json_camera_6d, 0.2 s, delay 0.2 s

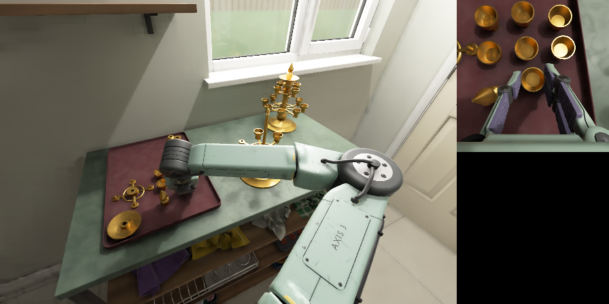R -149 116 636, -16 41 90, 95 -19 25, 36. Base. Camera 521, 0 -79 -62
{"arm": {"position": [-0.149, 0.116, 0.636], "rotation": [-0.275, -0.893, 0.357, 0.949, -0.191, 0.251], "gripper": 0.036}, "base": [0.000, 0.000, 0.000]}

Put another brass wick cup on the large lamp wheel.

{"arm": {"position": [-0.149, 0.108, 0.630], "rotation": [-0.274, -0.893, 0.358, 0.949, -0.191, 0.250], "gripper": 0.027}, "base": [0.000, 0.000, 0.000]}
